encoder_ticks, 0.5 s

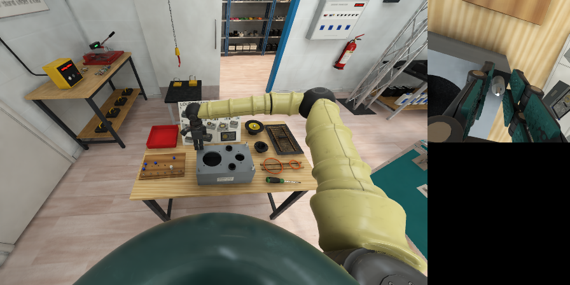R joints 91 26 78 105 -92 -79 -10, 677 31 155, 0 -1 -100, 100 -1 0, 24. Torso joints 754. Base. Head -5 48. Camera 129 -7 781, 67 -6 -74, -9 -100 0
3087,2348,2930,3247,1000,1152,1931,24,754,0,0,2048,1991,2595

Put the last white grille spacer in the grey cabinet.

3120,2328,2956,3251,1040,1122,1924,24,750,0,0,2048,1992,2595
